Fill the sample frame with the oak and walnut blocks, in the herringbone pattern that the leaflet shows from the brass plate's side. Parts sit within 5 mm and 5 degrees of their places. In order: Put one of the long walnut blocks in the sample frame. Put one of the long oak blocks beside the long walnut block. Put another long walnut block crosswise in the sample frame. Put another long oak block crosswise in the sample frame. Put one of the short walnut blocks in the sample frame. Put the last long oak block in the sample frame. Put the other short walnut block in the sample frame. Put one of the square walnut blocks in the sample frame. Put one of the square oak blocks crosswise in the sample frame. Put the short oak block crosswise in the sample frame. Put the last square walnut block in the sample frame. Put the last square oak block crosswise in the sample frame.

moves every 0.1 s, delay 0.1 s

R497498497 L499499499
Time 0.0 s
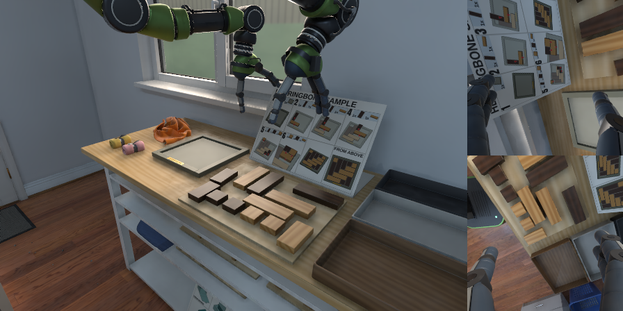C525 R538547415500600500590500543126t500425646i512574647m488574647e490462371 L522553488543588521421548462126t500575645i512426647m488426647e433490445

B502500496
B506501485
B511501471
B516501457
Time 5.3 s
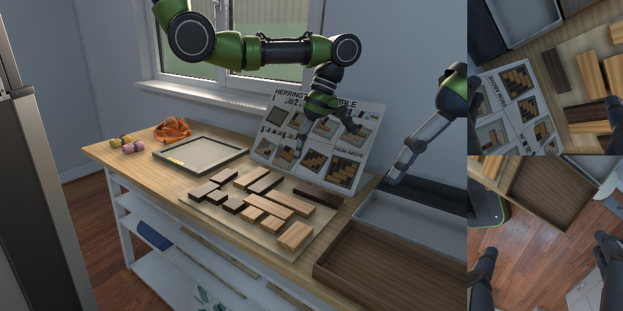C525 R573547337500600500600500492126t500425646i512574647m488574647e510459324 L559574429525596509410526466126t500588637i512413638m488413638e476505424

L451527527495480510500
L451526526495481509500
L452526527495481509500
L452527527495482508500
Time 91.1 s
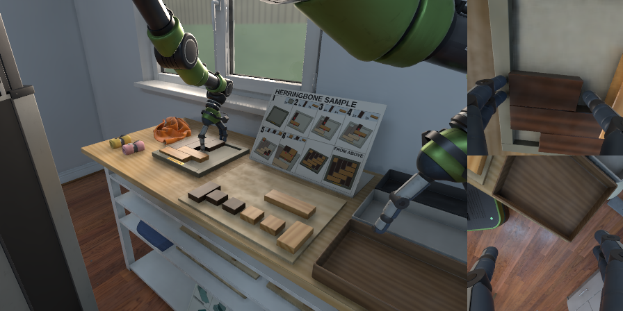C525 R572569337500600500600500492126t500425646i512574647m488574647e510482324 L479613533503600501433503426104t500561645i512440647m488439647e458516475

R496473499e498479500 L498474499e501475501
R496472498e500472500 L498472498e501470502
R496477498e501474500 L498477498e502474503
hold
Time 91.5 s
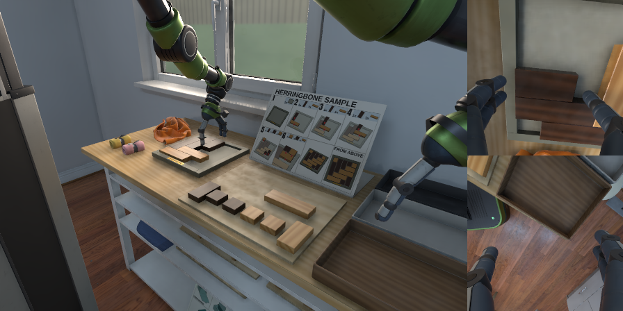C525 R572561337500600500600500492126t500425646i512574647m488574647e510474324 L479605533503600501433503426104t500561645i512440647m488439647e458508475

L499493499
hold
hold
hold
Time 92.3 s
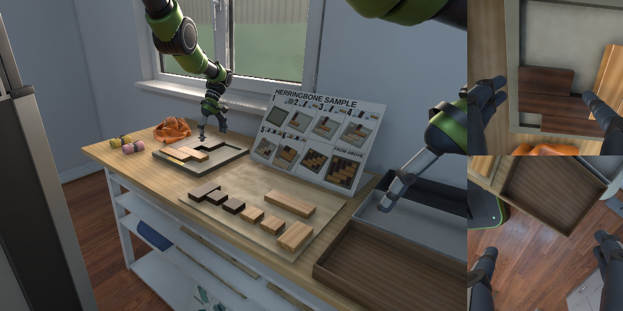C525 R572559337500600500600500492126t500425646i512574647m488574647e510472324 L479603533503600501433503426102t500560645i512441647m488441647e458506476

R497498499 L507499483t500487500i500512500m500512500
L511498477502500498500t500488500i500512500m500512500
L514496472504500497500t500494500i500512500m500512500
L518495465506500495500t500495500i500505500m500505500
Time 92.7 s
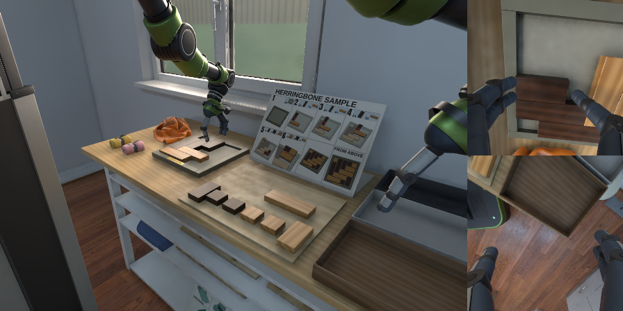C525 R573559337500600500600500492126t500425646i512574647m488574647e510472324 L483603527505600503433505426067t500542645i512459647m488458647e456512467

L521494459507500494500t500496500i500504500m500505500
L525494453508500493500t500496500m500502500
L527494449508500493500m500503500
L529495446507500493500t500495500i500504500m500504500
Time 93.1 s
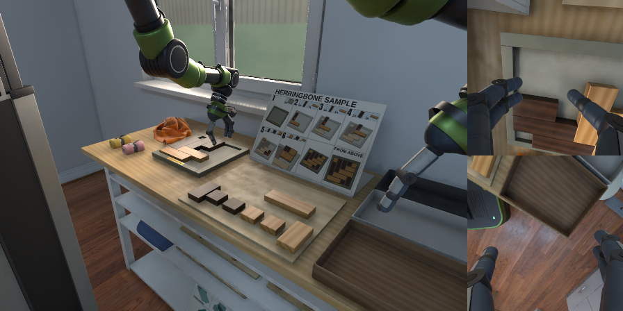C525 R572559337500600500600500492126t500425646i512574647m488574647e510472324 L489601516510599510434514427060t500539645i512462647m488462647e453519454

L530496445505500494500t500499500i500501500m500501500
L530497444504500496500t500501500
L531498444
L531499444
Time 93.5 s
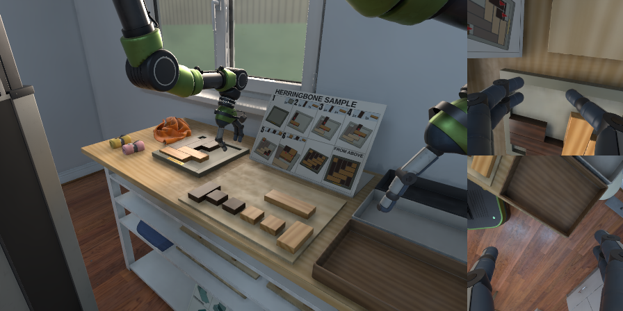C525 R572559337500600500600500492126t500425646i512574647m488574647e510472324 L500600496515597517435523428058t500538645i512463647m488463647e447525436

L531499445
L531500445
L531501444499500500500
L531501444498500501500
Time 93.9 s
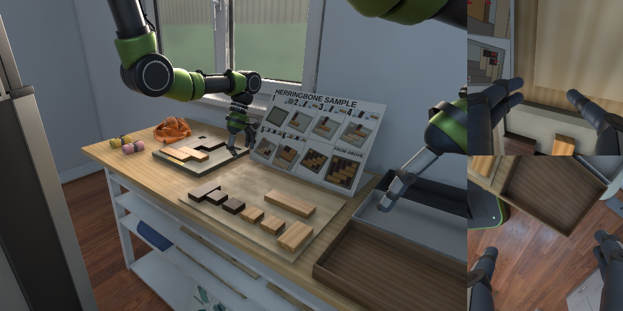C525 R572559337500600500600500492126t500425646i512574647m488574647e510472324 L511600479515597517435523428058t500538645i512463647m488463647e446526431

L530502444497500502500
L531503445495500503500
L531503446494501504500
L532504447493501505500
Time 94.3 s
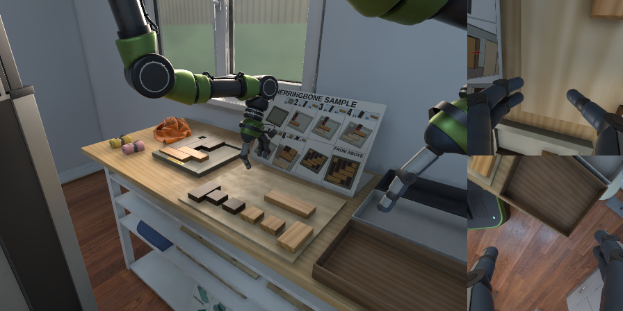C525 R572559337500600500600500492126t500425646i512574647m488574647e510472324 L520602461512598514434518427058t500538645i512463647m488463647e450526429

L532504447493500506500
L532505447492500507500
L532504446492500507500
L532503446493500505500
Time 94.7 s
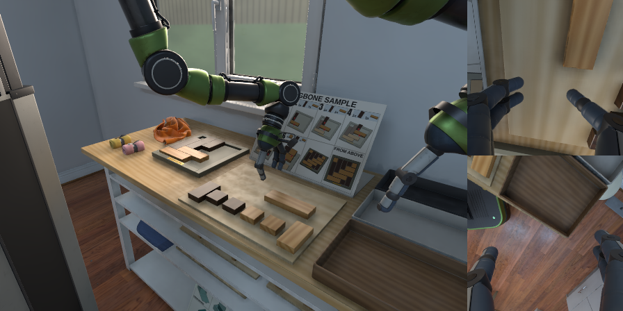C525 R573559337500600500600500492126t500425646i512574647m488574647e510472324 L531603445505600506433508426058t500538645i512463647m488463647e460523429

L531502446495500503500
L529501448496500502500
L526500451
L523500456
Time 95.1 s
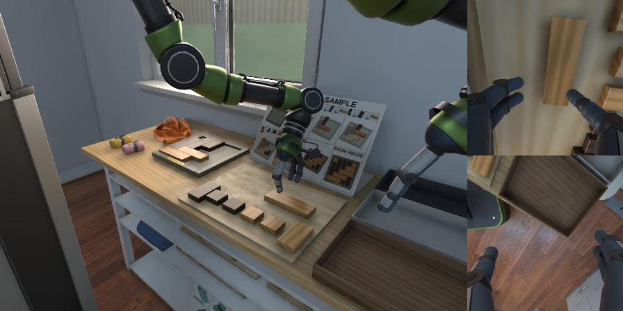C525 R573559337500600500600500492126t500425646i512574647m488574647e510472324 L539604430501600502433502426058t500538645i512463647m488463647e468520428

L520502462
L515506472
L510510481
L505511489
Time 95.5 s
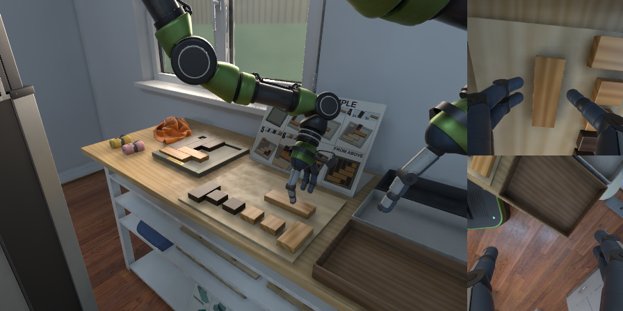C525 R573559337500600500600500492126t500425646i512574647m488574647e510472324 L546606419501600501433501426058t500538645i512463647m488463647e476517425

L501509495
L500505498
hold
hold
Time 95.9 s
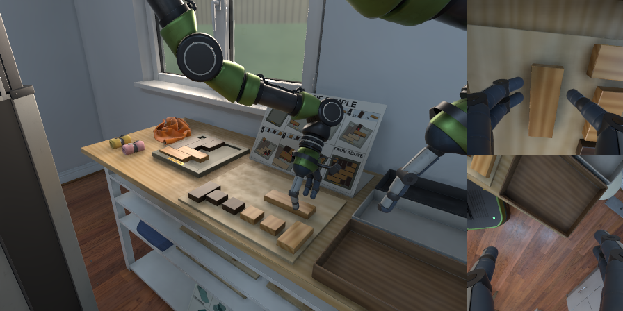C525 R573559337500600500600500492126t500425646i512574647m488574647e510472324 L547609417501600501433501426058t500538645i512463647m488463647e480515424

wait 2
L498501500t500498500i500502500m500502500
L498502500t500493499i500505499m500505499
L498504500t500497500i500502500m500502500
L498505500t500501500i500499500m500499500
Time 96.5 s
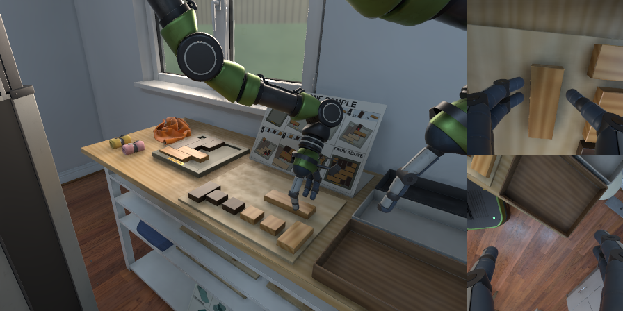C525 R573559337500600500600500492126t500425646i512574647m488574647e510472324 L547609417501600501433501426054t500536645i512465647m488465646e480515424

L498507500i500498500
L499508500i500499500m500499500
L499508500
L499508500
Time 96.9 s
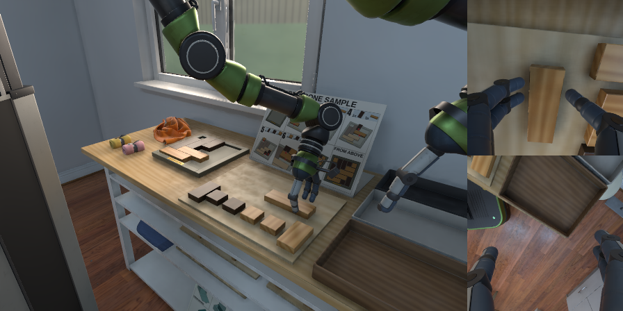C525 R573559337500600500600500492126t500425646i512574647m488574647e510472324 L546612417501600501433501426055t500536645i512465646m488465646e482514424

L498506500
L498504500
L499502500
hold
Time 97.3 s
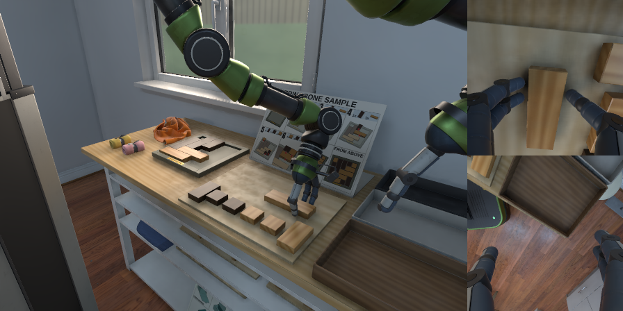C525 R573559337500600500600500492126t500425646i512574647m488574647e510472324 L546614417501600501433501426055t500537645i512465646m488465646e484513425

hold
hold
hold
Lt500495500i500505500m500505500
hold
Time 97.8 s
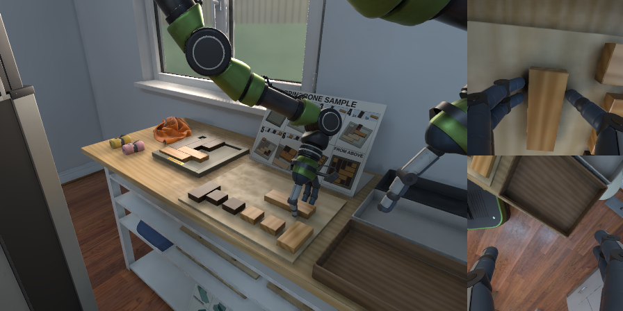C525 R573559337500600500600500492126t500425646i512574647m488574647e510472324 L547615417501600501433501426053t500536645i512465646m488465646e484513425

Lt500495500i500505500m500505500
Lt500495500i500505500m500505500
Lt500499500i500505500m500505500
Lt500497500i500502500m500502500
Lt500488497i500508498m500508498
Lt500480494i500514496m500513496
